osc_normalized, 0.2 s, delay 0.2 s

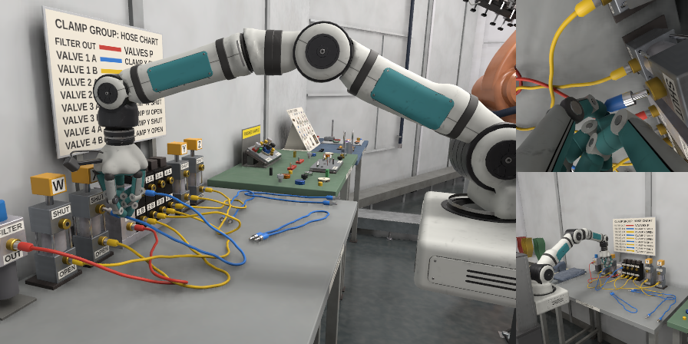R 752 196 127, 4 -3 -100, 23 -97 4, 11, tips 0 -6 144, -20 6 93, 16 22 146, -3 7 149, 12 4 125. Base. Camera 159 806 393, 40 -89 -22, -91 -41 1

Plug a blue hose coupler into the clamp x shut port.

[0.006, 0.003, -0.011, 0.000, 0.000, 0.000, 1.00, 0.000, 0.000, 0.000, 0.000, 0.000, 0.000, 0.000, 0.000, 0.000, 0.000, 0.000, 0.000, 0.000, 0.000, 0.000, 0.000, 0.000, 0.000]
